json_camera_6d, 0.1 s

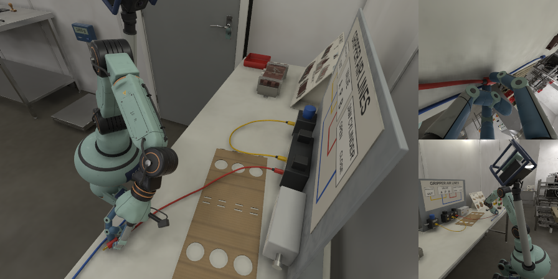R -251 269 593, -50 85 16, -54 -16 -83, 20, tips 0 28 101, 13 3 146, -13 3 146. Base. Camera 618, 1 -74 -67
{"arm": {"position": [-0.251, 0.269, 0.593], "rotation": [0.678, 0.504, -0.536, -0.536, -0.161, -0.829], "gripper": 0.020, "thumb": [0.000, 0.028, 0.101], "index": [0.013, 0.003, 0.146], "middle": [-0.013, 0.003, 0.146]}, "base": [0.000, 0.000, 0.000]}

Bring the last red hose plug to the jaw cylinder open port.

{"arm": {"position": [-0.234, 0.236, 0.571], "rotation": [0.733, 0.467, -0.494, -0.494, -0.133, -0.859], "gripper": 0.005, "thumb": [0.000, 0.028, 0.102], "index": [-0.002, 0.000, 0.139], "middle": [0.002, 0.000, 0.139]}, "base": [0.000, 0.000, 0.000]}
